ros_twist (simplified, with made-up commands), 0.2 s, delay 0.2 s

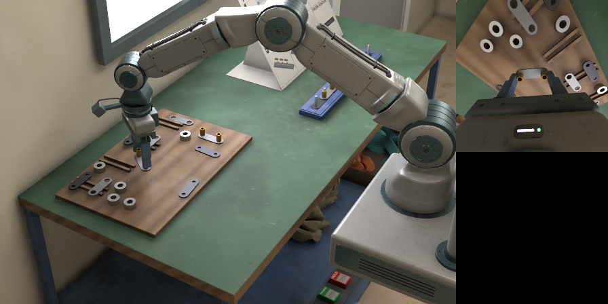R 667 206 77, 0 0 -100, 83 -56 0, 63. Base. Camera -253 1257 1058, 44 -69 -58, -85 -53 -2

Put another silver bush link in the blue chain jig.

twist: {linear: {x: -0.077, y: -0.229, z: 0.019}, angular: {x: 0.02, y: 0.02, z: -0.34}}
gripper: {position: 0.052}
cmd_vel: {linear: {x: 0.000, y: 0.000}, angular: {z: 0.00}}
